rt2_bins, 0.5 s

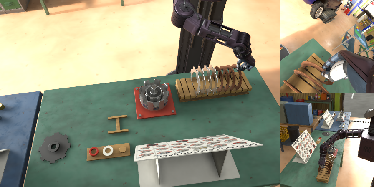R 408 181 149, 5 -15 -99, -31 94 -16, 0, tips 13 33 104, 20 44 105, 6 44 105, -8 34 51, -18 33 47. Base. Camera 1153 -117 912, -56 -17 -81, -20 98 -6

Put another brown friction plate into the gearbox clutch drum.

0 128 129 194 128 128 128 255 128 128 128 128 128 128 128 128 128 128 128 126 128 129 126 128 128 128
